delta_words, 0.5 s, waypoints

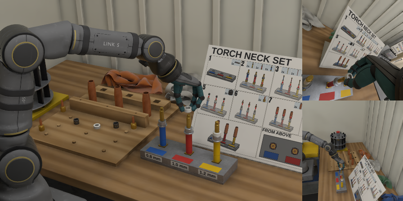R 69 617 1193, 0 100 0, 94 0 33, 15, tips 12 23 105, 17 50 105, 4 51 105. Base. Camera 792, -2 45 89, 100 5 0

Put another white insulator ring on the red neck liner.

R down 21 close 15t500510498i500495499m500497499 B500500500
